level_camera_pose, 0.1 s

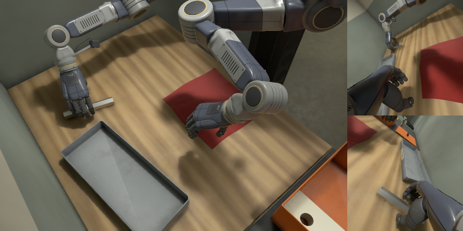R -323 728 576, 0 100 0, 36 0 -93, 50, tips 15 15 124, 21 79 125, 4 79 125, -12 80 122, -28 82 109. L 67 650 414, 0 100 0, 92 0 -39, 45, tips 15 -17 124, 21 -77 125, 4 -77 125, -12 -77 122, -27 -79 109. Base. Camera 1574, -4 81 58, 100 5 0
R419682394500600500536500407050t500500500i500500500m500500500r500500500l500500500 L517662353500600500592500461045t500500500i500500500m500500500r500500500l500500500 B500500500

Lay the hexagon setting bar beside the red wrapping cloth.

R419683394500600500536500407050
